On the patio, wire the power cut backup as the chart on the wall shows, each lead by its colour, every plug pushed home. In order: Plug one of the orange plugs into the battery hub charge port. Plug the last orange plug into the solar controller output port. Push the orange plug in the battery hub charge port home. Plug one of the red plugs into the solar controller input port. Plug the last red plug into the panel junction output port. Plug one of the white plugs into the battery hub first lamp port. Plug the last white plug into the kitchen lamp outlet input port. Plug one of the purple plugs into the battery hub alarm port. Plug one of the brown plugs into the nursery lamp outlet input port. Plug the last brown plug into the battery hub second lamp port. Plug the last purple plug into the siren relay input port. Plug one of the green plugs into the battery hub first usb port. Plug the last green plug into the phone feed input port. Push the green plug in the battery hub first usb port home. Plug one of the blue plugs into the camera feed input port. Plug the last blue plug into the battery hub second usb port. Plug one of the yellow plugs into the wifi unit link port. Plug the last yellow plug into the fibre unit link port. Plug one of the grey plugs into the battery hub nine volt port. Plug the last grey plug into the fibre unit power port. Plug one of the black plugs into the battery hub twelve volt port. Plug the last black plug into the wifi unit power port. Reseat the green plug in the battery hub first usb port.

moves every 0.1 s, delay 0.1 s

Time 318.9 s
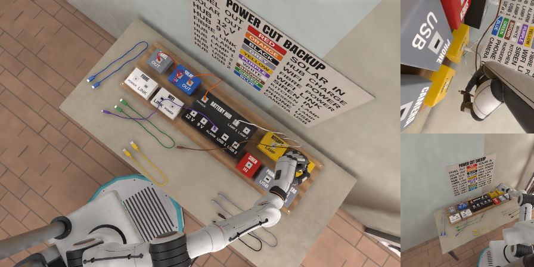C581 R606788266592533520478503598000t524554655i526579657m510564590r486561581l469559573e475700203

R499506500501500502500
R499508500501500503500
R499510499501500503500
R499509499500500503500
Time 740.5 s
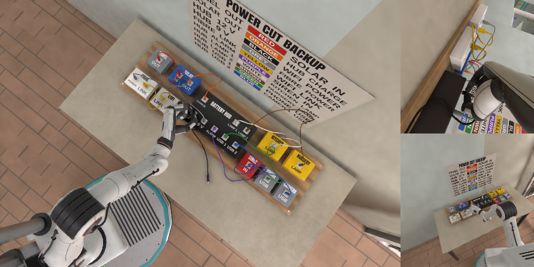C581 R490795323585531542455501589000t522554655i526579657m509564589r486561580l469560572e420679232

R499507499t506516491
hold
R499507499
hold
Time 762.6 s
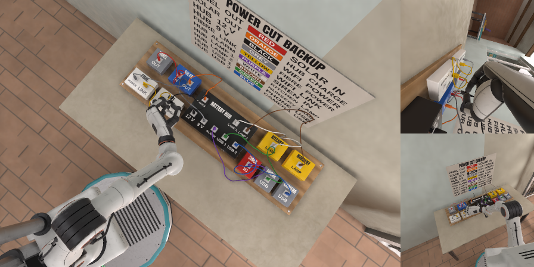C581 R466788333545539581413498549000t525552654i526578657m510564591r486561581l469559573e422676226

hold
hold
hold
hold
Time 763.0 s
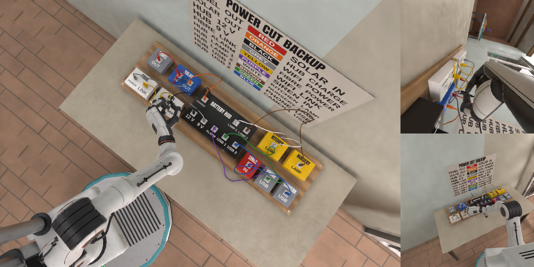C581 R466789333545540580413498549000t525552654i526578657m509563591r486561581l469559573e422676226

hold
hold
R500501499
hold
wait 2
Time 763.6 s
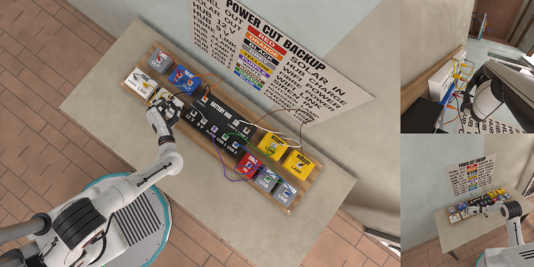C581 R466789333545540580413498549000t525552654i526578657m509563591r486561581l469559573e422676226

R500502499
R499504499
R499505500500501500500
R499506500500502500500
R499508500501502500500
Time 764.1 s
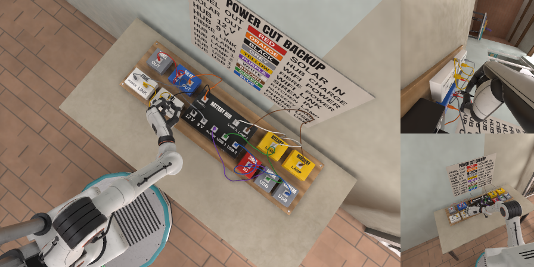C581 R466790333545540580413498550000t525552654i526578657m509563591r486561581l469559573e423677227

R499510500501502500500
R499511500500502500500
R499510499500502500500
R499510499500503500500
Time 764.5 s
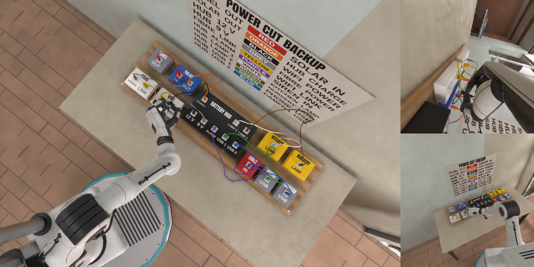C581 R466794333548539579415498553000t525552654i526578657m509563591r486561581l469559573e424678229

R499510500
R499509500500502499500
R499507500501502499500
R499505500
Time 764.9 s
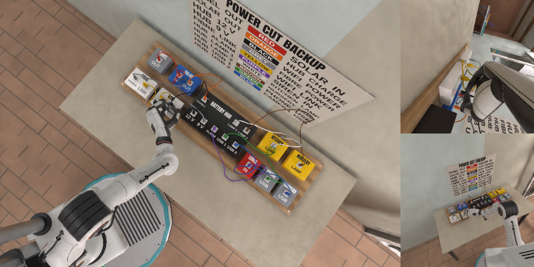C581 R465798333551539577417498556000t525552654i526578657m509563591r486561581l469559573e424680231

hold
R500502500
hold
hold
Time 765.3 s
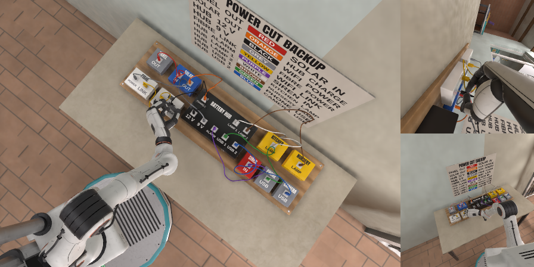C581 R465799333551538577417498556000t525552654i526578657m509563591r486561581l469559573e425681231

hold
hold
hold
hold
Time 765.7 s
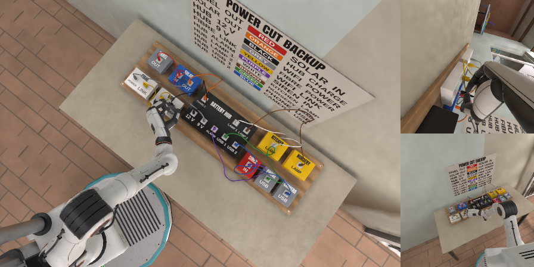C581 R465799333551538577417498556000t525552654i526578657m509563591r486561581l469559573e425681231

hold
hold
hold
hold
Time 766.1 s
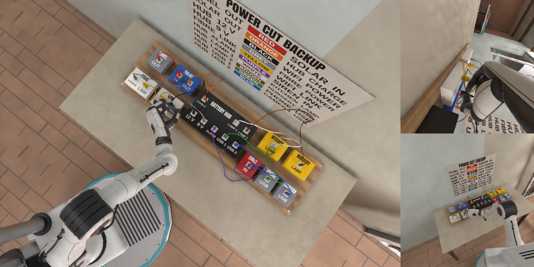C581 R465799333551538577417498556000t525552654i526578657m509563591r486561581l469559573e425681231

hold
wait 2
R499502499
hold
R498503499
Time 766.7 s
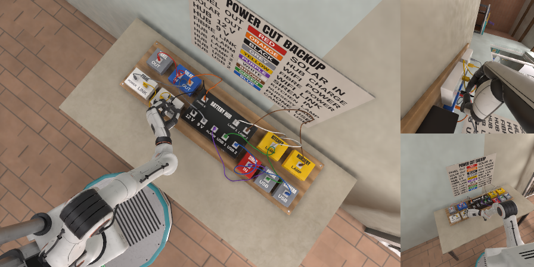C581 R465799333551539577417498556000t525552654i526578657m509563591r486561581l469559573e425681231

hold
R499503499
hold
R500502500
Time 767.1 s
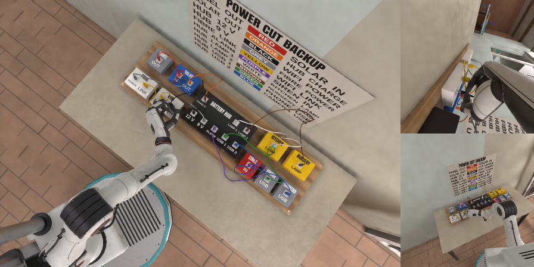C581 R465800333551539577417498556000t525552654i526578657m509563591r486561581l469559573e425681232

R500502500
hold
R500502499
hold
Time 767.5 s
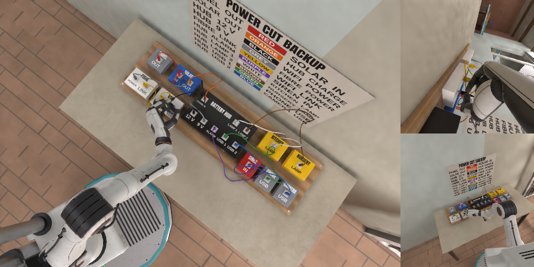C581 R465800333551538577417498556000t524552654i526578657m509563591r486561581l469559573e425682232

R499503499
hold
R500503500t502504499
Ri501496498m500501499
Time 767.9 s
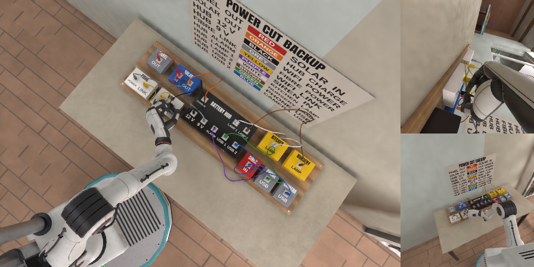C581 R465800333551538577417498556000t524552654i526578657m509563591r486561581l469559573e425682232

R500500499t502506498i501494497r500500499l501500499
R499500499t502506497m500501498
hold
Rr500501499l500501500
